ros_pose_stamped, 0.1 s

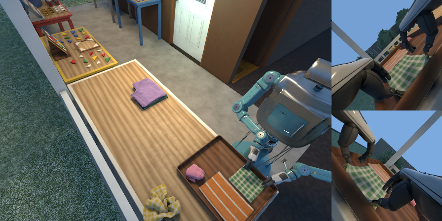R 482 36 859, 39 11 -91, 88 25 41, 24, tips 15 27 124, 21 66 126, 4 67 125. L 484 181 859, 39 -11 -91, -88 25 -40, 24, tips 15 -27 124, 21 -66 125, 4 -66 125. Base. Camera 1223 42 1970, -41 -49 -77, -80 60 4
right_pose: {position: {x: 0.4821, y: 0.0361, z: 0.8588}, orientation: {x: 0.589, y: 0.781, z: 0.167, w: 0.125}}
right_gripper: {position: 0.0243}
right_thumb: {thumb_x: 0.0154, thumb_y: 0.0272, thumb_z: 0.1242}
right_index: {index_x: 0.0209, index_y: 0.0665, index_z: 0.1256}
right_middle: {middle_x: 0.0039, middle_y: 0.0666, middle_z: 0.1249}
left_pose: {position: {x: 0.4839, y: 0.1811, z: 0.8590}, orientation: {x: -0.591, y: 0.780, z: -0.165, w: 0.124}}
left_gripper: {position: 0.0237}
left_thumb: {thumb_x: 0.0150, thumb_y: -0.0272, thumb_z: 0.1243}
left_index: {index_x: 0.0211, index_y: -0.0660, index_z: 0.1253}
left_middle: {middle_x: 0.0042, middle_y: -0.0660, middle_z: 0.1251}
base: {forward: 0.0000, left: 0.0000, turn_left: 0.000}

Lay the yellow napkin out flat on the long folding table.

right_pose: {position: {x: 0.4720, y: 0.0265, z: 0.8679}, orientation: {x: 0.589, y: 0.781, z: 0.167, w: 0.125}}
right_thumb: {thumb_x: 0.0155, thumb_y: 0.0270, thumb_z: 0.1246}
right_index: {index_x: 0.0208, index_y: 0.0664, index_z: 0.1256}
right_middle: {middle_x: 0.0042, middle_y: 0.0664, middle_z: 0.1252}
left_pose: {position: {x: 0.4737, y: 0.1908, z: 0.8673}, orientation: {x: -0.591, y: 0.780, z: -0.165, w: 0.124}}
left_gripper: {position: 0.0239}
left_thumb: {thumb_x: 0.0148, thumb_y: -0.0271, thumb_z: 0.1245}
left_index: {index_x: 0.0211, index_y: -0.0659, index_z: 0.1253}
left_middle: {middle_x: 0.0038, middle_y: -0.0658, middle_z: 0.1248}
